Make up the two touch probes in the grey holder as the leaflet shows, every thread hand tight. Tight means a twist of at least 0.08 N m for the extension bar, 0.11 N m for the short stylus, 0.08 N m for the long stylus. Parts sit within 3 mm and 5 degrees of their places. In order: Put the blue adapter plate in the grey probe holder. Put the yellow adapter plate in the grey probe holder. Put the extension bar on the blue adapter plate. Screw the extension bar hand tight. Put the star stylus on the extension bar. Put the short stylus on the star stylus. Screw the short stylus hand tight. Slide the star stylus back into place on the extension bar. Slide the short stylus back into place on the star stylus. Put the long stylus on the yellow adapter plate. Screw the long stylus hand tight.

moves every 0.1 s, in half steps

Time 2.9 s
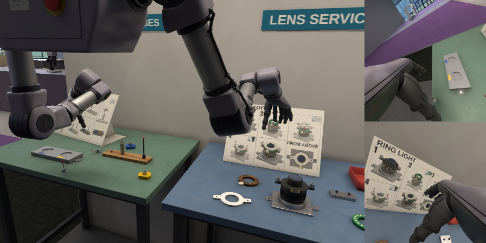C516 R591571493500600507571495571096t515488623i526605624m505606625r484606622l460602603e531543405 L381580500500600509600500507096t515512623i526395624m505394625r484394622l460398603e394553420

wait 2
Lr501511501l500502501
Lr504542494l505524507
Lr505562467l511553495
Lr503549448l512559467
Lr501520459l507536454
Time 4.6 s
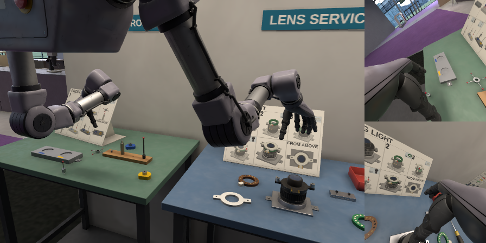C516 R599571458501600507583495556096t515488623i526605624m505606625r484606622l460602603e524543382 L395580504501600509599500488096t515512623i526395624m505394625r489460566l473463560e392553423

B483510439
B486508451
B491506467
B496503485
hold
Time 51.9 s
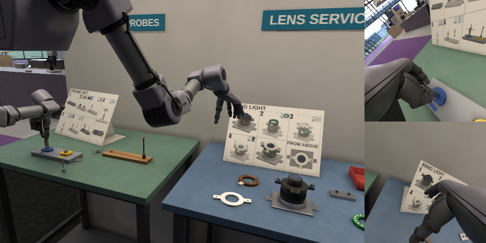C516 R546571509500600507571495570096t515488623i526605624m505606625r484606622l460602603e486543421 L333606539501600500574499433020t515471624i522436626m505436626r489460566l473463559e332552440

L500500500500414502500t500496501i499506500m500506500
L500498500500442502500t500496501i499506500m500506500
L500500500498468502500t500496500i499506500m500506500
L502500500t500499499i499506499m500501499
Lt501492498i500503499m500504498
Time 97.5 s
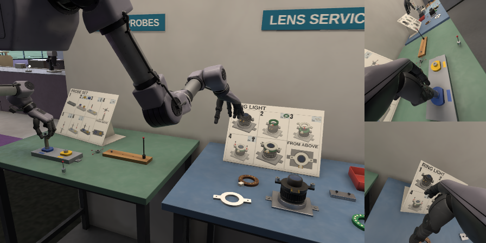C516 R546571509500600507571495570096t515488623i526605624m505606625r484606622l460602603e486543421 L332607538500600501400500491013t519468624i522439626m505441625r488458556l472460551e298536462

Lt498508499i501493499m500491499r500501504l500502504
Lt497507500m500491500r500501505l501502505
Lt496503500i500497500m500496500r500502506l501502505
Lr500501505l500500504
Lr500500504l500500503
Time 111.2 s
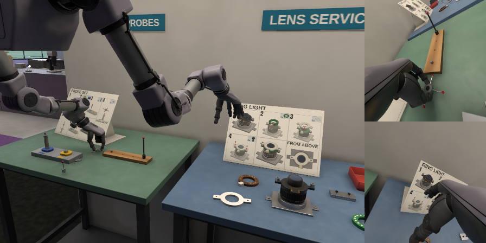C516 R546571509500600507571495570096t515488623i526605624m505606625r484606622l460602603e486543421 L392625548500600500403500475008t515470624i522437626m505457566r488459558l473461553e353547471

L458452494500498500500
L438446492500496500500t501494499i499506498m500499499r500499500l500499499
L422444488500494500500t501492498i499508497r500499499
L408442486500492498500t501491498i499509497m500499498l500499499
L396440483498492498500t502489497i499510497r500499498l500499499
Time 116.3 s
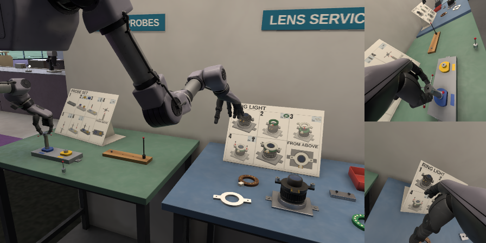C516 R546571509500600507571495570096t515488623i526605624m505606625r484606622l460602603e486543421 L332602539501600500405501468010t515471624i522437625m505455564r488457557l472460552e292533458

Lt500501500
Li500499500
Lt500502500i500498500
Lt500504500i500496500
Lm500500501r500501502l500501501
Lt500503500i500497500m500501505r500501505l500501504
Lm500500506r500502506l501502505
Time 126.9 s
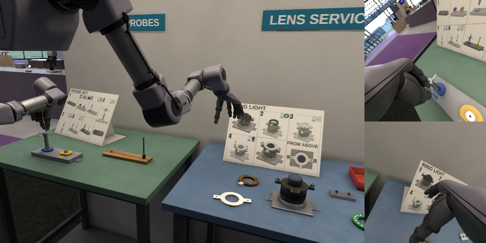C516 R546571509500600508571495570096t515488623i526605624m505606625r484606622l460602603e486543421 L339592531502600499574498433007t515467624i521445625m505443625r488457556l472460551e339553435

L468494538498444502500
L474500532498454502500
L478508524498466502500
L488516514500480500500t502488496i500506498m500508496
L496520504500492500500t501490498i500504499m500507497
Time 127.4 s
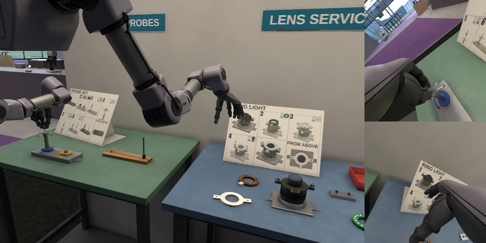C516 R546571510500600508571495570096t515488623i526605624m505606625r484606622l460602603e486543421 L333593539502600499593497464007t515467624i521445625m505443625r488457556l472460551e339553450

hold
L500504500t501490497i500505498
hold
hold
hold
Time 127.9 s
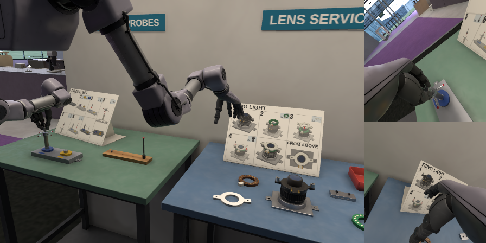C516 R546571509500600507571495570096t515488623i526605624m505606625r484606622l460602603e486543421 L333595539502600499593498464008t515467624i521445625m505443625r488457556l472460551e339553450

L498502502498500498500
L498506504498500494500
L496506504
L498504500
L500504498
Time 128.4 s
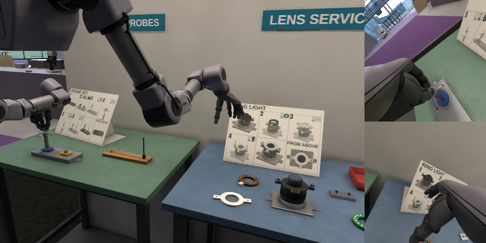C516 R546571509500600507571495570096t515488623i526605624m505606625r484606622l460602603e486543421 L332596539505600498593495465008t515467624i521445625m505443625r488457556l472460551e338553451

L502504500
L500506500
hold
L500504500
L500504500
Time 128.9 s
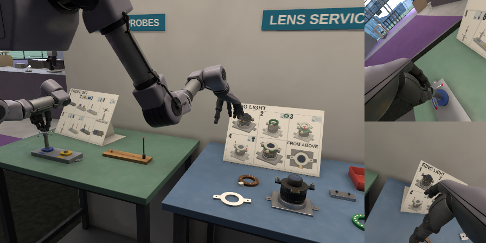C516 R546571509500600507571495570096t515488623i526605624m505606625r484606622l460602603e486543421 L332597539505600498593495465008t515467624i521445625m505443625r488457556l472460551e338553450

L500506500
L500506500i500504499m500507496
L500500500t501489497
Li500504499
hold
Lt500489497i500505498
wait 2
L502500500500514500500
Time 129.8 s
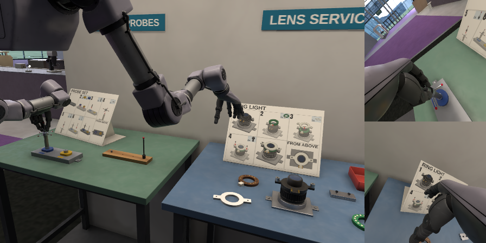C516 R546572509500600507571495570096t515488623i526605624m505606625r484606622l460602603e486543421 L332598539505600498593495465008t515467624i521445625m505444625r488457556l472460551e338553450

L502500500500534500500
L502500500500562498500
L502500500500586498500
L502500500500598500500t501488496
L502500498500604500500t501486496i500505498m500508496
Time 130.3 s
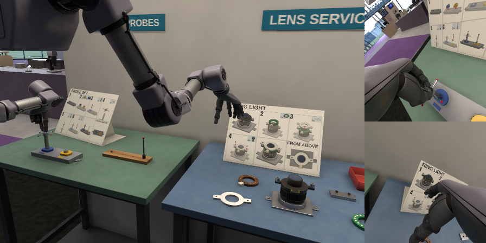C516 R546572509500600507571495570096t515488623i526605624m505606625r484606622l460602603e486543421 L333598539503600495557494418008t515467624i521445625m505444624r488457556l472460551e327552441

L504500498500606498500t501484495i500506498m500509496
L502500498500608498500
L502500498500606498500t501485495
L502500498500608498500
L500500498500608498500
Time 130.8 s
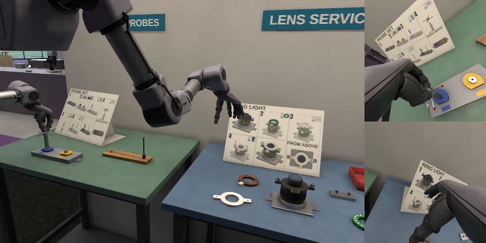C516 R546572509500600507571495570096t515488623i526605624m505606625r484606622l460602603e486543421 L334598539497600494465493407007t515467624i521445625m505444625r488457556l472460551e301541442

L500500496500606498500
L500500496498606498500
L498500498498606498500
L498500498498606496500
L498500498498606498500
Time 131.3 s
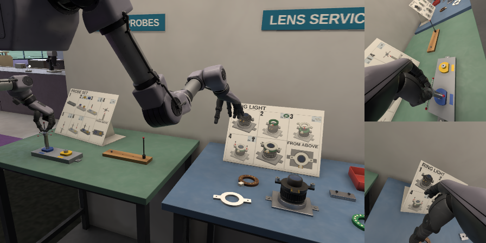C516 R546572509500600507571495570096t515488623i526605624m505606625r484606622l460602603e486543421 L333598538494600499403494476007t515467624i521445625m505444625r488457556l472460551e293533458

L498500498498604498500
L498500500498598498500
L498498500498576500500
L500500500498548502500t500489496i500505498m500507496
L500500500498510502500t500496499i500502499m500502499
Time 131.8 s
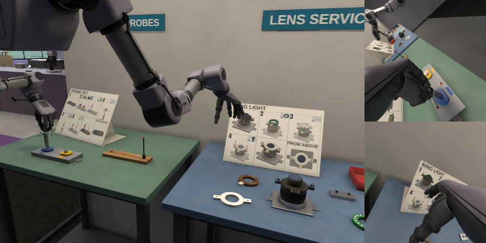C516 R546571509500600507571495570096t515488623i526605624m505606625r484606622l460602603e486543421 L333598538495600503412494547007t515467624i521445625m505444625r488457556l472460551e306537472

L500500500498478500500t500501500i500499500m500499500
L500500500498444500500
L500500502498416500500i500499500m500499500
L500500502500400498500t501500500i500499500
L502500502502396498500t500503500i500497500m500497500
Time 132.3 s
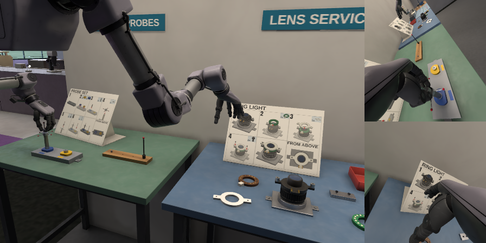C516 R546571509500600507571495570096t515488623i526605624m505606625r484606622l460602603e486543421 L333598538494600499400494494012t515469624i521443625m505441625r488457556l472460551e295534463

L502500500502394498500t500506500i501492500m500492500r500501503l500501502
L502500502504392496500t500505500i501490500r500501505l501502505
L502500502504390498500t500502500i501494500m500496500r500501505l501503506
L502500500504392498500t500499500r500501505l500502505
L502500502504392500500t500498500r500501505l500500504
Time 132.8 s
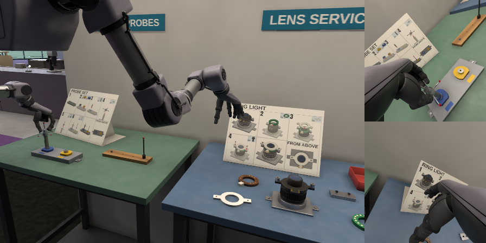C516 R546572509500600507571495570096t515488623i526605624m505606625r484606622l460602603e486543421 L333598538498600496440496420025t515474624i522433625m505434625r488458561l473462556e295537444

L500500502504390500500r500501504
L500500502504390502500
L500500500504390504500
L500500502502390504500
L500500502502390504500t500499500i500501500m500501500
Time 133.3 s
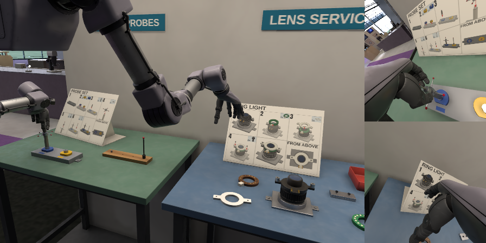C516 R546571509500600507571495570096t515488623i526605624m505606625r484606622l460602603e486543421 L333598539502600498542498409023t515472624i522433625m505434625r489460566l473462559e322550437

L500500502502394504500t500496500i500504500m500505500
L500500500502404504500
L502498502500426504500t500496500i500504500m500505500
L500498500498450504500t500497500i500504500m500505500
L500500500498474502500t500497500i500504500m500505500
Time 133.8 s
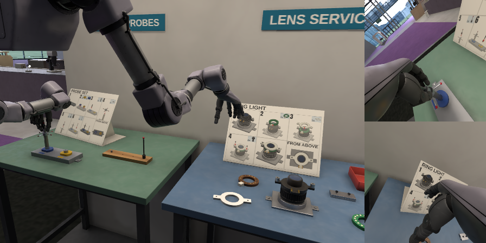C516 R546571509500600507571495570096t515488623i526605624m505606625r484606622l460602603e486543421 L333597539500600500592500461013t515467624i522439625m505440625r489460566l473462559e340553448

Lt500499500i500505500m500500499
Lt500501500i500505500m500499499
L500500500i500505500
L500500500500502500500t500497499i500501499m500502499
L500500500500514500500t500492498i500502498m500504499r500500498l500500499
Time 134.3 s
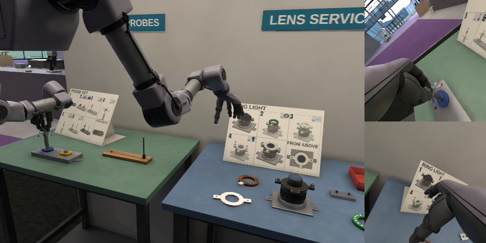C516 R546571509500600507571495570096t515488623i526605624m505606625r484606622l460602603e486543421 L333597539500600500593500464011t515468624i521444626m505440625r489460566l473462559e341553449

L500500498500532500500t501491498i500502498r500500497l500500497
L500500498500560500500t501491498i500504499m500504499r500500497
L500500498500586500500t501491498i500505499m500505498r500500497l500500498
L500500498500600500500t500490497i499506498m500506497r500500497l500500498
L500500498500606498500t500488496i499506498m500507497r500500497l500500498
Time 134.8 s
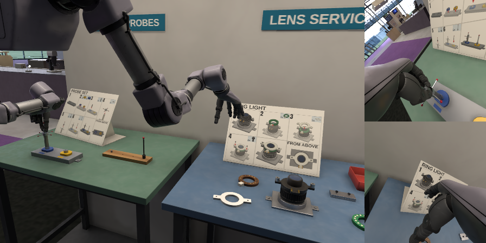C516 R546571509500600507571495570096t515488623i526605624m505606625r484606622l460602603e486543421 L333598539499600499557500418007t516465624i521444625m505441625r489460561l473462556e329552439

L500500498500606498500t500486495i499507497m500507497r500499497l500500498
L498500498502608498500t500485495r500499497l500499498
L498500498502606498500m500507497l500499498
L498500498500608498500r500499498l500499498
L498500498498606498500
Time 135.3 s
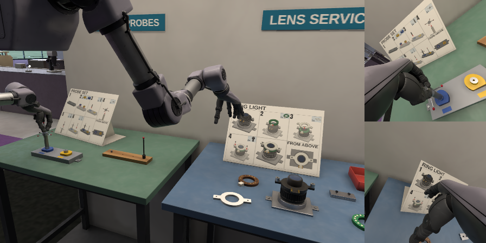C516 R546572509500600507571495570096t515488623i526605624m505606625r484606622l460602603e486543421 L333598538499600500474500403006t516465624i521445624m505441625r488459557l473461553e300540439

L496500498498606498500
L496500500498606498500t499486495m500508497r500499499l500499499
L496500500498606498500
L498500502498608496500
L498500502498608496500
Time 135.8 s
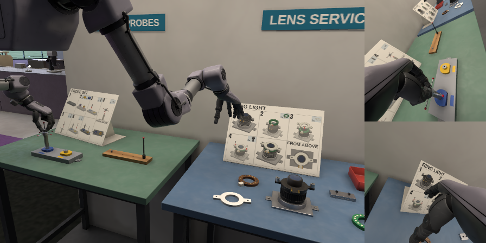C516 R546572509500600507571495570096t515488623i526605624m505606625r484606622l460602603e486543421 L333598538499600500403499474006t516465624i521445624m505441625r488457555l472460551e290531458

L498500502498606498500
L500500500498600500500
L502500500498576500500
L500500500498550500500t500489496i500504499m500506497
L498500500498512500500t500496499i500501500m500502499
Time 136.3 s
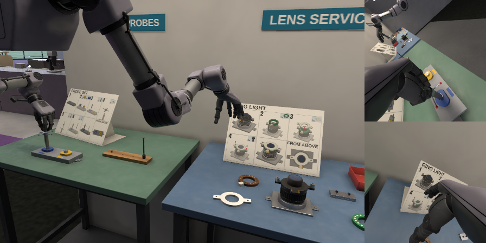C516 R546571509500600507571495570096t515488623i526605624m505606625r484606622l460602603e486543421 L332598538500600501410500544006t515465624i521445624m505441625r488457555l472460551e305536474

L500500500498478500500t500501500i500500499m500499500
L500500500498442502500i500500499
L502502498500416502500t500501500i500499500
L500500498500402500500m500499500
L502500498500394498500t500502500i500496501m500497500
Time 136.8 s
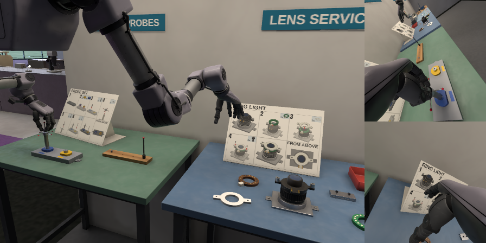C516 R546572509500600507571495570096t515488623i526605624m505606625r484606622l460602603e486543421 L332598538499600499400499496011t515467624i521443624m505439625r488457555l472460551e294532463

L502500500502390498500t500505500i501492501m500494500r500501503l500501502
L504500500502390500500i501490500m500496500r500503506l500501504
L504500500502390500500r500503507l500501504
L504498502504390500500i500498500r500501506l500501505
L504500502504390500500r500500504l500501504
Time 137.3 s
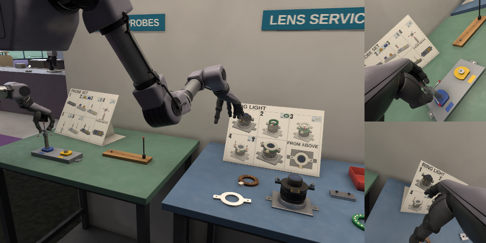C516 R546571509500600508571495570096t515488623i526605624m505606625r484606622l460602603e486543421 L333598538500600498448499414023t515472624i522433625m505434625r489460563l473461556e294537443

L502500502504392502500r500500503l500501503
L502500504502392502500l500501502
L502500502502390502500
L500500502500390502500
L500500502500390502500t500499500i500501500m500502500
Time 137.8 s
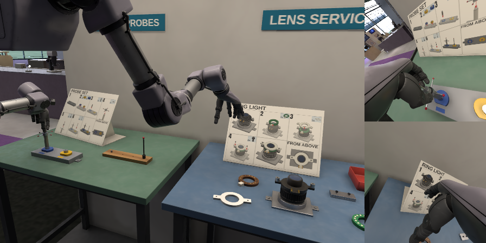C516 R546571509500600507571495570096t515488623i526605624m505606625r484606622l460602603e486543421 L333598538501600500542499409023t515472624i522434625m505434625r489460566l473463559e323550437

L500500504500396504500t500496500i500504500m500505500
L500500502500402504500t500496500
L502498500500424502500t500496500i500504500m500505500
L500498500498452502500t500496500i500504500m500505500
L500500500498476502500t500496500i500504500m500501500
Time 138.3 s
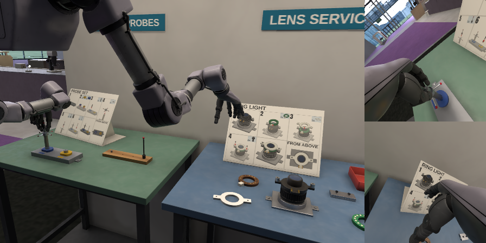C516 R546571509500600508571495570096t515488623i526605624m505606625r484606622l460602603e486543421 L333597539501600501591500458013t515468624i522438625m505440626r489460566l473463559e340553448

Lt500501500i500504500
Li500505500m500499499
Li500505500
L500500500500502500500t500497499i500501499m500502499
L500500500500514500500t501491498i500502499m500504499r500500498l500500499
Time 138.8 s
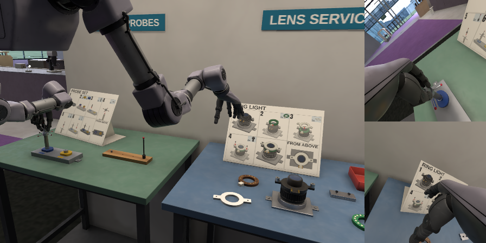C516 R546571509500600507571495570096t515488623i526605624m505606625r484606622l460602603e486543421 L333597539500600500593500464011t515468624i521444625m505440625r489460566l473463559e341553449

L500500498500532500500i500502499m500504499r500500497l500500497
L500500498500562500500t500492498i500504499m500505499r500500497
L500502498500586500500t500491497i500505498m500506497r500500497l500500497
L500500498500600500500t500490497i500505498m500507497r500500497l500500498
L500500498500606500500t500488496i500505498m500507497r500500497l500500498
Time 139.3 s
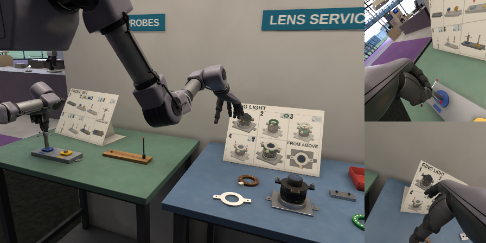C516 R546571509500600507571495570096t515488623i526605624m505606625r484606622l460602603e486543421 L333598539500600500558500418007t516465624i521445625m505441625r489460561l473463555e329552439

L498500498500608498500t500486496i500505498m500507497r500499497l500500498
L498500498500606498500t500485495i500506498m500508497r500499497l500499498
L498500496500606498500t500486495l500499498
L498500496500610498500m500508496r500499498l500499498
L498500498500608498500
